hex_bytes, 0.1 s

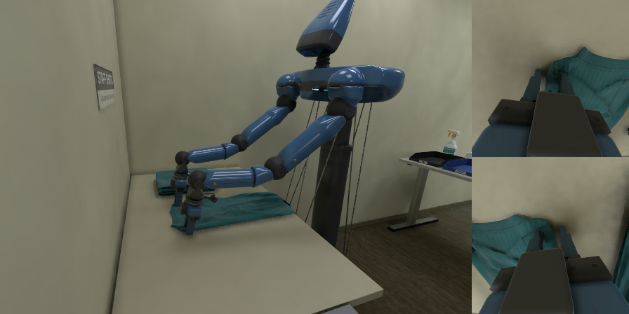R -274 553 1105, -10 98 -18, -34 14 93, 36. L -178 554 878, -19 98 7, -33 -13 93, 36. Base. Camera 571, 1 27 96, 100 -3 0

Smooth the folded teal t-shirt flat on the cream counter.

800801806800800800AAC800800800800800800AAA800800800
